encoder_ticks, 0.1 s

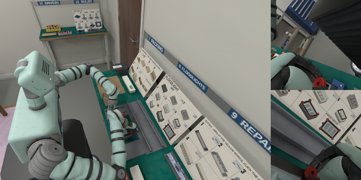R joints 55 29 -52 113 73 -139 139, 477 -73 60, -1 1 -100, 95 -32 -1, 20, tips 10 23 104, 18 56 105, 3 55 105. L joints 70 56 -71 112 124 -68 -37, 379 79 59, 1 0 -100, 43 90 0, 18, tips 14 -24 104, 18 -53 105, 4 -55 106. Torso joints 224. Base. Camera 268 -573 920, 30 68 -67, 93 -38 4
2675,2383,1452,3336,2876,464,3626,20,10,23,104,18,56,105,3,55,105,2842,2680,1244,3318,3459,1270,1627,18,14,-24,104,18,-53,105,4,-55,106,224,0,0,2048

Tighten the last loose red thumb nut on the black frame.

2674,2431,1443,3364,2806,628,3430,21,10,22,104,18,56,105,3,55,105,2885,2601,1232,3210,3628,1059,1435,3,11,-33,101,18,-50,104,4,-51,104,224,0,0,2048
